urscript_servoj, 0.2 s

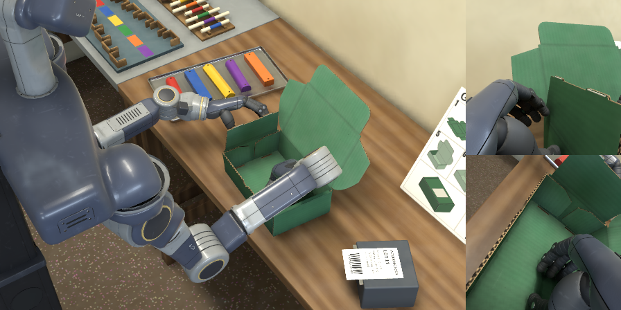R joints -16 31 19 75 28 -99 -78, 497 -65 17, 1 1 -100, 12 99 1, 31, tips 16 27 123, 22 73 125, 4 74 125, -13 75 122, -27 77 110. L joints 64 10 -59 87 83 -44 -39, 539 109 77, 33 -74 -59, -85 4 -53, 40, tips 14 -19 124, 21 -75 126, 4 -75 125, -12 -75 122, -27 -77 110. Torso joints 594. Base. Camera -173 -942 1259, 37 61 -70, 84 -55 -3
servoj([-0.2759, 0.5418, 0.3251, 1.3093, 0.4947, -1.7194, -1.3596]) # right
rq_move(172) # right
set_thumb([0.016, 0.027, 0.123]) # right
set_index([0.022, 0.073, 0.125]) # right
set_middle([0.004, 0.074, 0.125]) # right
set_ring([-0.013, 0.075, 0.122]) # right
set_little([-0.027, 0.077, 0.110]) # right
servoj([1.1143, 0.1719, -1.0347, 1.5264, 1.4523, -0.7730, -0.6754]) # left
rq_move(147) # left
set_thumb([0.014, -0.019, 0.124]) # left
set_index([0.021, -0.075, 0.126]) # left
set_middle([0.004, -0.075, 0.125]) # left
set_ring([-0.012, -0.075, 0.122]) # left
set_little([-0.027, -0.077, 0.110]) # left
set_torso([0.594])
set_base([0.000, 0.000, 0.0000])

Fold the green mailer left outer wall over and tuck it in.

servoj([-0.2731, 0.5320, 0.3255, 1.2913, 0.4869, -1.7038, -1.3729]) # right
rq_move(154) # right
set_thumb([0.015, 0.021, 0.124]) # right
set_index([0.021, 0.073, 0.125]) # right
set_middle([0.004, 0.073, 0.125]) # right
servoj([1.0883, 0.1869, -1.0379, 1.5144, 1.4712, -0.7468, -0.6919]) # left
set_thumb([0.015, -0.019, 0.124]) # left
set_index([0.021, -0.075, 0.125]) # left
set_middle([0.004, -0.074, 0.126]) # left
set_base([0.000, 0.000, 0.0002])
